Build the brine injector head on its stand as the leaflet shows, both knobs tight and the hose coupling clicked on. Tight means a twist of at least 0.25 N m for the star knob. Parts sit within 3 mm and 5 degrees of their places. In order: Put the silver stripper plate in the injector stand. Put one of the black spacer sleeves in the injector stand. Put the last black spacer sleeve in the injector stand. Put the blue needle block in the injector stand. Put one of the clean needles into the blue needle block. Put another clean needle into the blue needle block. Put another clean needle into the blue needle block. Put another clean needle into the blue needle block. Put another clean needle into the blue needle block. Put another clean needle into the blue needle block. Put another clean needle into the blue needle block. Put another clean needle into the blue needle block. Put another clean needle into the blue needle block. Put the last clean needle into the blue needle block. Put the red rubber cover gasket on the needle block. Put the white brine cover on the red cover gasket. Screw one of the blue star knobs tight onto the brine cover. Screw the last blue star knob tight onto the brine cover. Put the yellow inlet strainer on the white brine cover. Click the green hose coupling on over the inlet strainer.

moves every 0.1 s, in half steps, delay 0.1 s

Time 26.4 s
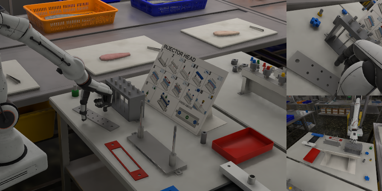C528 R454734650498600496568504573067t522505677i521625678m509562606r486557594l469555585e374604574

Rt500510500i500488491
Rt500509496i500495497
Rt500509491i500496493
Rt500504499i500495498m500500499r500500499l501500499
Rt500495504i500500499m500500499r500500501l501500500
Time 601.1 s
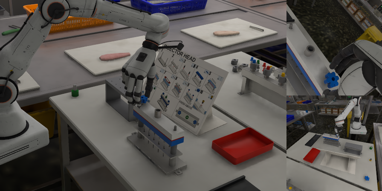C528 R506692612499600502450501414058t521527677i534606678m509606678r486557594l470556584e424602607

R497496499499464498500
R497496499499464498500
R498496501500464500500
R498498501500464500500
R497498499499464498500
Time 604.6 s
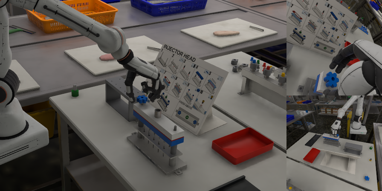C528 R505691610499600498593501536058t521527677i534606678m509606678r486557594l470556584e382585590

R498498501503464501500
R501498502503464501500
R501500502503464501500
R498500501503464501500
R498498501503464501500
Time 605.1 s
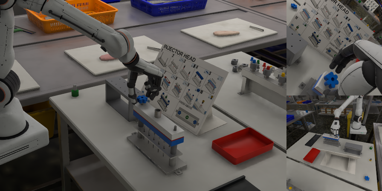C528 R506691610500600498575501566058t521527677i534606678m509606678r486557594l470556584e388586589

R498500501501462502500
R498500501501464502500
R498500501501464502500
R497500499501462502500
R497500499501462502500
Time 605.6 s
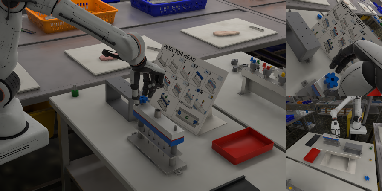C528 R506691611501600498547501588058t521527677i534606678m509606678r486557594l470556584e398588588

R498498501501464502500
R498500501501464502500
R498500501501464502500
R498500501501464502500
R498500501499464503500
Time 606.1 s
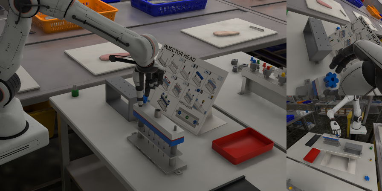C528 R506691610502600499514501599058t521527677i534606678m509606678r486557594l470556584e408591587

R497500499499464503500
R497500499499462503500
R496500501499464503500
R496500501499468503500
R498500501499476503500
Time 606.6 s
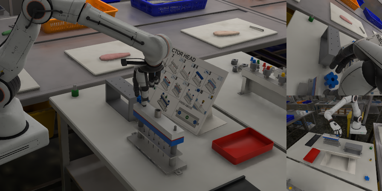C528 R506691611502600499479501598058t521527677i534606678m509606678r486557594l470556584e418596587

R498500501501484502500
R498498501501492502500
R497498499
hold
hold
R496498501500510500500
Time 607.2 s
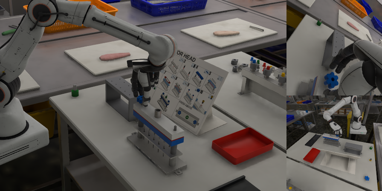C528 R506691611501600500468501595058t521527677i534606678m509606678r486557594l470556584e422598587

R497498503500518500500t500503500i499498500m500498500
R497498503500514500500t500505500i499496500m500496500
R498498501m500496500
Rt500504500i500496500m500496500
Rt500504500i500497500m500496500
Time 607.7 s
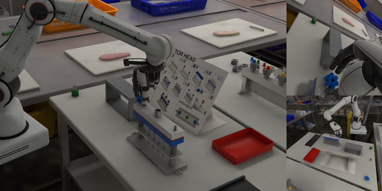C528 R506692611501600499477501597051t521531677i533603678m509602678r486557594l470556584e420597587

Rt500504500i500497500m500496500
Rt500504500i500497500m500496500
Rt500499500i500497500m500496500
Rt500499500i500497501m500496501
Ri500497501m500496501
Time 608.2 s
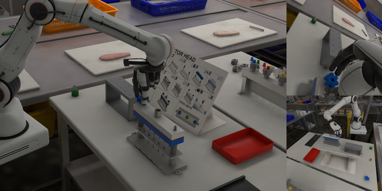C528 R506691611501600499477501597042t521534677i533598678m509596678r486557594l470556584e420597587

Ri500496500m500495500
Ri500494500m500494500
Ri500494500m500494500
Ri500495500m500499500
Ri500494500
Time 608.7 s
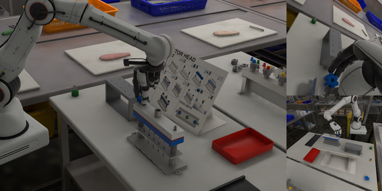C528 R506691611501600500477501597036t521533677i533591678m509590679r486557594l470556584e420597587

Rt500506499i500498499m500496498r500500499
Rt501511498i499496498m500493497r500500496l500500497
Rt501516497i499494498m499491497l501500496
Rt501514497i499493498r500500496
Rt500510498i499494499m499493498r500500496l501501496
R497500499500506500500r500500496
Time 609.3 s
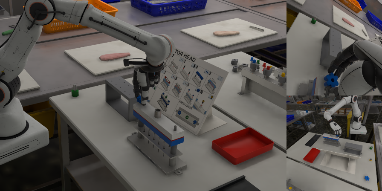C528 R506691611501600499477501597033t522535676i534590678m509589678r486557590l470556581e420597587

R497500499500514500500r500501496l500501497
R499502498499524498500t501511498r500501496l500501497
R502502499499532498500t502513498i499494498m500492497r500501496l500501497
R501504497500536500500t502514497i499493498m500491497r500501496l500501497
R501504497500538500500t501515497r500501497l500501497
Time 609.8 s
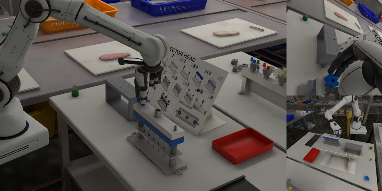C528 R506692611500600499494501600032t521535676i533589678m509589678r486558584l470558576e415595587

R499504498499536498500r499501497
R499504498499536498500r499502498l500501498
R499502498499538498500
R499502498499538498500
R499502498499536498500
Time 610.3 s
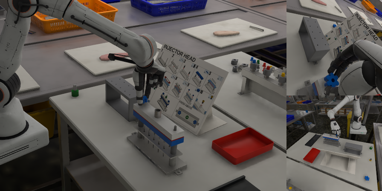C528 R506692611499600499529501596032t521536676i533589678m509589678r486560580l469559572e406590587

R499502498499536498500
R499502498499536498500
R499502498499538498500
R499502496497536499500
R499502496497536499500
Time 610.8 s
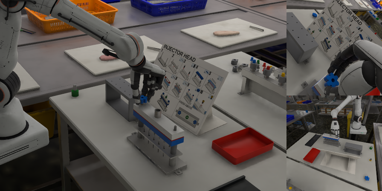C528 R506692611499600499560501580032t521536676i533589678m509589678r486560580l469559572e396587588

R499502498499538498500
R499502496499536498500
R497502497497536499500
R497502499497536499500
R497502497500536500500
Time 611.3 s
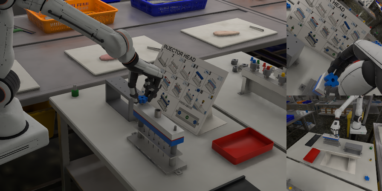C528 R506692611499600499584501554032t521536676i533589678m509589678r486560580l469559572e387586589

R497502497500536500500
R497502497498536501500
R495502498498534501500
R495502498498534501500
R495502498498536501500
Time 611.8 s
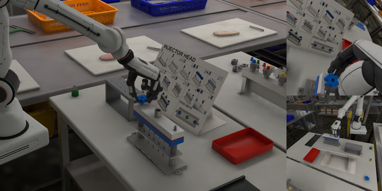C528 R506692611499600500597501523032t521536676i533589678m509589679r486560580l469559572e382585590

R495502498498536501500
R495504498498536501500
R495504498498536501500
R495502498498538501500
R497502497499538503500
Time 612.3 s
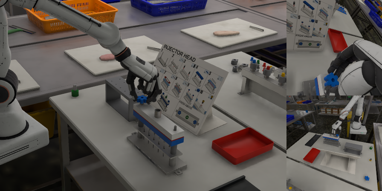C528 R506692611500600500599500489031t521537676i534589678m509589679r486560580l469559572e380585591

R497502497499538503500
R495502498496536501500
R495502498496536501500
R495502498499538503500
R495502498501538502500
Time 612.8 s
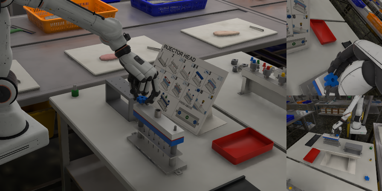C528 R506692611500600500590500456031t521537676i534589678m509589679r486560580l469559572e384585592

R495502498499536503500
R495502498499536503500
R495504498499538503500
R494504500499538503500
R494504500499536503500
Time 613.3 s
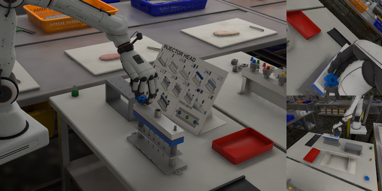C528 R506692611500600501569501427031t522536676i534589678m509589679r486560580l469559572e391587596

R494504500501536502500
R494502500501538502500
R494502500499538503500
R494502500499538503500
R494502500501536502500
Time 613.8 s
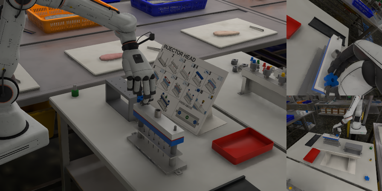C528 R506692611500600501539501408031t522536676i534589678m509589679r486560580l469559572e399589600

R496502500501536502500
R496502501501538502500
R496502501501536502500
R496502501501536502500
R496502501501538502500
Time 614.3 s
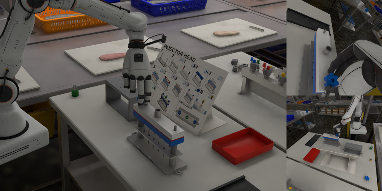C528 R506692611500600501506501400031t521536676i534589678m509589679r486560580l469559572e409593604

R496502501501538502500
R496502501501536502500
R496502501501536502500
R496502501501538502500
R496502501501538502500
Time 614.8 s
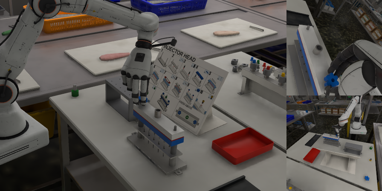C528 R506692611500600501471501404031t521536676i534589678m509589679r486560580l469559572e418598607

R496502501501536502500
R496502501502536499500
R496502501502538499500
R498502501501536502500
R498500501501530502500
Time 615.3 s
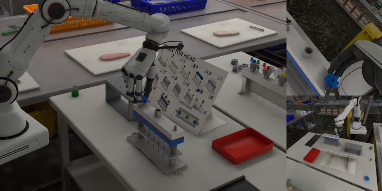C528 R506692611501600501440501420031t521536676i533589678m509589679r486560580l469559572e426603607

R498500501502520499500
R498500501502510499500
Rt503513497i499492497r500502499
hold
hold
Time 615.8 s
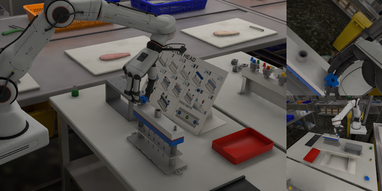C528 R506692611500600501428501431031t521536676i534589678m509589679r486560580l469559572e429605607

Rt501508498i499495499m500494498r499500500
Rt500501500i500499500m500499500r500499500
Rt499499500i500501500m500501500
Rt500499500i500501500m500502500
Rt500498500i500502500m500502500
Rt500497500i500502500m500502500
Rt500493500i500510500m500510499r500499502l501498503
Rt500490500i500515500m500515499r500499505l501497508
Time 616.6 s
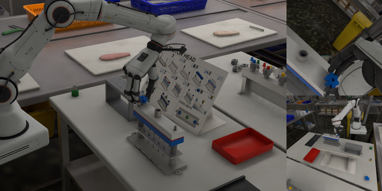C528 R506692611500600501428501431039t521533676i534592678m509593679r486560579l469559572e429605607

Rt500493500i500512500m500512499r500496507l500499506
Rt500498500r500498508l500499504
Rt500502500r500500506l500500502
Rt500502500r500500506l500500504
Rr500500503l501500502
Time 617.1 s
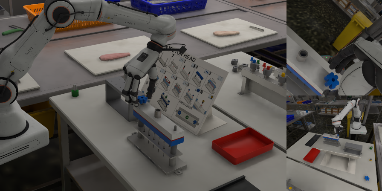C528 R506692611500600501428501431058t521526676i534606678m509606678r486558590l469556580e429605607

Rr500500503l501500502
Rr500500502l501500502
hold
Rl500499502
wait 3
R497500497
hold
R497498499
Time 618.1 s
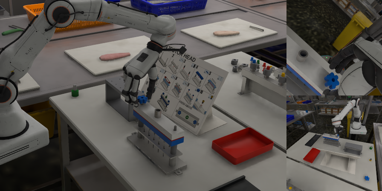C528 R506692611500600501428501431058t521527676i534606678m509606678r486557594l469556584e429605607

hold
hold
R497498499500496500500
R500498500500488500500
R500496500500478500500
R498494501500470500500
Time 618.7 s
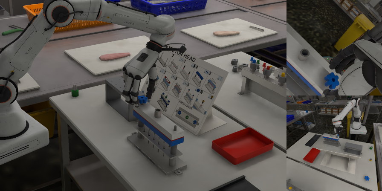C528 R506692611500600501432501427058t521527676i534606678m509606678r486557594l469556584e428605607

R498494501500464500500
R497496499500462500500
R497496499499464498500
R496496500499464498500
R498496501499464498500
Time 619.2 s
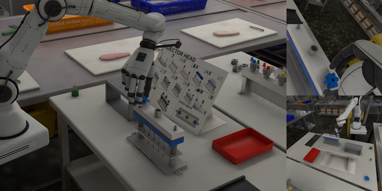C528 R506692611499600502461501408058t521527676i534606678m509606678r486557594l469556584e421600607

R500498500499466498500
R497498499500464500500
R497498499500464500500
R499496498499464498500
R500498500499464498500
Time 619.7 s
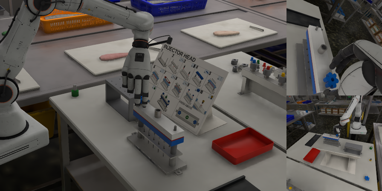C528 R506692611499600501495501400058t521527676i534606678m509606678r486557594l469556584e413595606

R498498501500464500500
R498498501500464500500
R497496499499464498500
R497498499501464497500
R498498501501464497500
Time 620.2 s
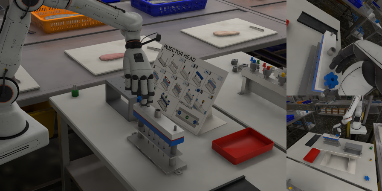C528 R505692611498600500530501405058t521527676i534606678m509606678r486557594l469556584e404591602

R499498498500464500500
R499498498500464500500
R499498498501464497500
R497498499501466497500
R497498499500466500500
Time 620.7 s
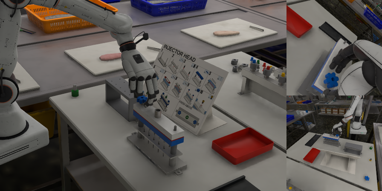C528 R505692611498600500561501421058t521527676i534606678m509606678r486557594l469556584e394587598

R500498500500464500500
R500496500501464497500
R497498499501464497500
R497498499502464499500
R497498499502464499500
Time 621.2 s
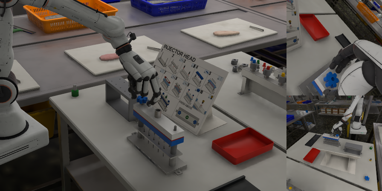C528 R505692611498600499585501447058t521527676i534606678m509606678r486557594l469556584e387586594

R499498498501464497500
R499498498501466497500
R500498500502464499500
R497498499500464500500
R499498498500464500500
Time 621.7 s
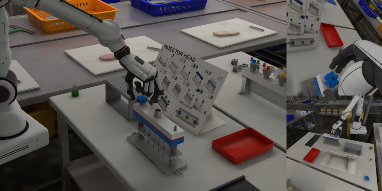C528 R505692611499600499598501479058t521527676i534606678m509606678r486557594l469556584e381585591

R499498498502464499500
R499498498502466499500
R500498500502466499500
R500500500503466501500
R500500500503468501500
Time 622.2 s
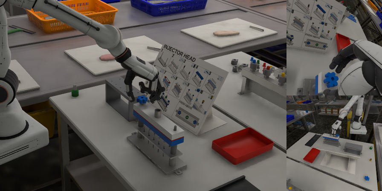C528 R505692610499600498599501513058t521527676i534606678m509606678r486557594l469556584e380585590

R500498500503466501500
R498498501503464501500
R498498501502464499500
R499498503502464499500
R499498503503464501500
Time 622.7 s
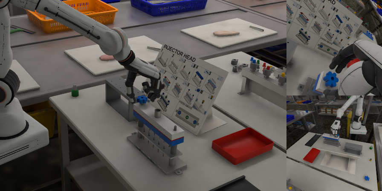C528 R505691610500600498589501546058t521527676i534606678m509606678r486557594l469556584e383585590

R498500501503464501500
R498500501503464501500
R498500501503464501500
R498500501501464502500
R498498501501464502500
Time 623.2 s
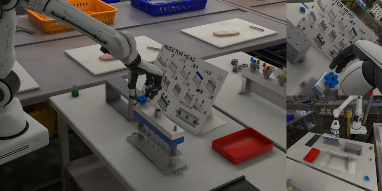C528 R505691610501600498568501574058t521527676i534606678m509606678r486557594l469556584e391586589

R498498501501464502500
R500500500501464502500
R499500498501464502500
R497500499501464502500
R498500501501464502500
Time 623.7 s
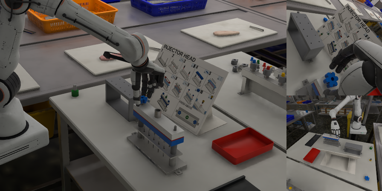C528 R506691610502600498538501592058t521527676i534606678m509606678r486557594l469555584e400589587

R499502503501464504500
R498500501501464504500
R496500501501464502500
R496500501499464503500
R496500501499464503500
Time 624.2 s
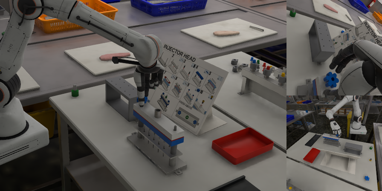C528 R506692610502600499504501600058t521527676i534606678m509606678r486557594l469556584e411593586

R498498501501464502500
R497498499501468502500
R498500501499478503500
R498500501499488503500
hold
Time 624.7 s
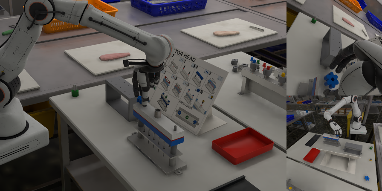C528 R506692611501600499476501597058t521527676i534606678m509606678r486557594l469556584e419597587

hold
R496498501500502500500
R497498503500504500500
Rt500505500i500495500m500495500
hold
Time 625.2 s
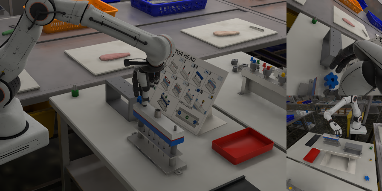C528 R506692611501600499477501597058t521527676i534606678m509606678r486557594l469556584e420597587

Ri500494500m500495500
Rt500504500i500494500m500495500
Ri500494500m500495500
Rt500504500i500494500m500495500
Rt500504500i500494500m500495500
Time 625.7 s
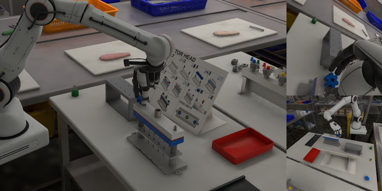C528 R506692611501600499477501597042t521534677i534596678m509597678r486557594l469555584e420597587

Rt500504500i500494500m500495500
Rt500499500i500494500m500495500
Ri500499500m500495500
Rm500495500
Rt500505499i499496499m500500499
Rt501510498i499493498m500498498r500500497l501500498
Rt501513498i499493498m500497498r500500496l501501496
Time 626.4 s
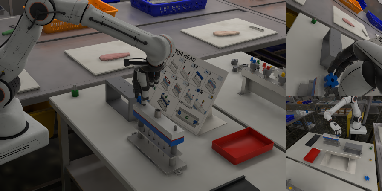C528 R506692611501600499477501597035t521534677i534590678m509591678r486557594l469555584e420597587

Rm500496499r500500496
R497498499500504500500i499493498m500496499r500500496l501501496
R497500499500510500500r500500496l501501497
R498500501499518498500m499495498r500500496l501501497
R498500501499528498500r500501496l500501497
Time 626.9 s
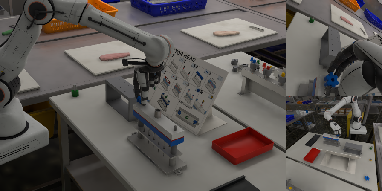C528 R506692611500600499482501598033t521536677i534590678m509591678r486557587l470557578e419597587

R498500501500534500500t502512497r500501496l500501497
R500500500500536500500t502514497i498492498m500495498r499501496l500501497
R500500500499536498500t503515497i498491498m500494498r499501496l500501497
R497500499501536497500
R497500499501536497500r500502498l500501498
